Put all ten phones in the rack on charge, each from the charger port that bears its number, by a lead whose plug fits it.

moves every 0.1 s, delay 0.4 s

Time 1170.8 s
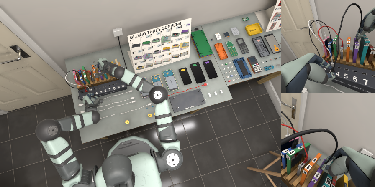C574 R442769367458591493468492594000t513531604i514547606m506538553r492536547e528716310 L435782326529579554588500453004t513473605i514449606m506462552r491463546e412693265

hold
hold
hold
hold
R501508498
hold
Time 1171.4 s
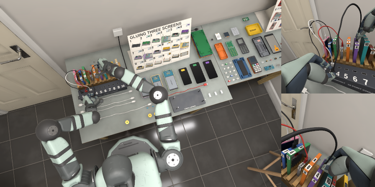C574 R442769367458591493468492594000t513531604i514547606m506538553r492536547e528716310 L435782326529579554588500453004t513473605i514449606m506462552r491463546e412693265

hold
R501508498
R501507498
hold
R500507498
hold
R500507498
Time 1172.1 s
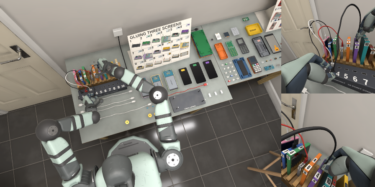C574 R442769367458591493468492594000t513531604i514547606m506538553r492536547e528716310 L435782326529579554588500453004t513473605i514449606m506462552r491463546e412693265

hold
R501506498
R501507498
hold
hold
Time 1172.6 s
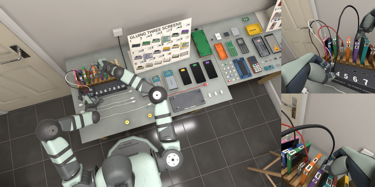C574 R442769367459591493468493594000t513530604i514547606m506538553r492536547e527716310 L435782326529579554588500453004t513473605i514449606m506462552r491463546e412693265

hold
R501502499
R501503498t500522490i504475487
R501504498t500508498i501491497
Rt501500500i499500500
R501503498t500499500i499501500
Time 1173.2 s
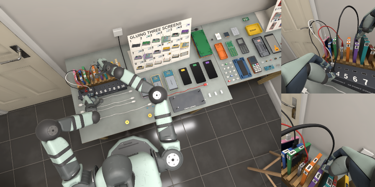C574 R442769367459591493468493594000t513530604i514547606m506538553r492536547e527716310 L435782326529579554588500453004t513473605i514449606m506462552r491463546e412693265

hold
Rt499499499i500500499
Rt499497499i500502499
Rt500494500i500507499m500499502r500499502
Rt500493500i500509499m500498504r500499504
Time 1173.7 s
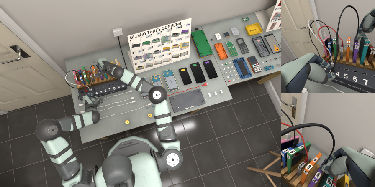C574 R442770367459591493468493595002t514529605i513550606m506538553r492536547e527716310 L435782326529579554588500453004t513473605i514449606m506462552r491463546e412693265

Rt500496501i500506500m500499506r500499504
Rt500499500i500501500m500500505r500499505
Rm500500505r500499504
Rr500499504
hold
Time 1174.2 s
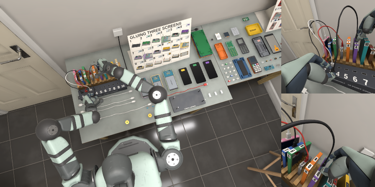C574 R442770367459591493468493594010t513523604i513555605m506537555r492536549e527716310 L435782326529579554588500453004t513473605i514449606m506462552r491463546e412693265

Rm499500501
R501499499t500499500i499500500
R503496499
R506491499i500501500
R508484499
R510479500
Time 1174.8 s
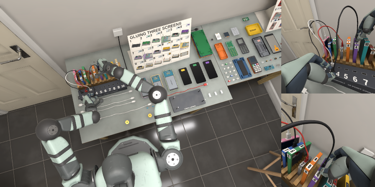C574 R442770367459591493468493594012t513522604i513557605m505536562r492534555e527716310 L435782326529579554588500453004t513473605i514449606m506462552r491463546e412693265

R511478500500499499500
R512481500500497499500
R515487496501494497500
R519492492501491496500
R522494487502489495500
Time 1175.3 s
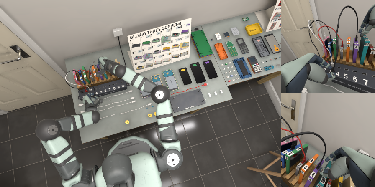C574 R445764367459591493468493594013t513521604i513558605m505536562r492534555e530712309 L435782326529579554588500453004t513473605i514449606m506462552r491463546e412693265

R524495483502489495500
R524497481501489495500
R522498480501489495500
R518501480501490496500
R515504478501491496500e518501499
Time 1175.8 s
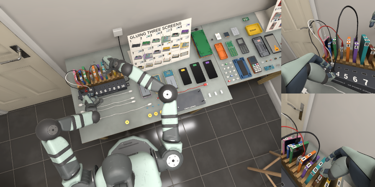C574 R456758363467594489453494588013t513521604i513558605m505536562r492534555e541706308 L435782326529579554588500453004t513473605i514449606m506462552r491463546e412693265

R514508476501492496500
R513510474501492497500
R513514474501493497500
R511516476501493497500
R508518481501492496500
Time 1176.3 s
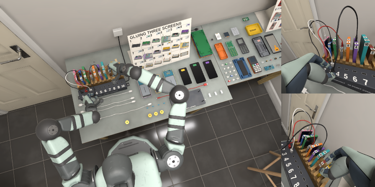C574 R464759354476596487439496579013t513521604i513558605m505536562r492534555e551704307 L435782326529579554588500453004t513473605i514449606m506462552r491463546e412693265

R506518487501492496500
R503520492500493497500
R501522496500494497500
R498522499501494498500
R497521500501495498500
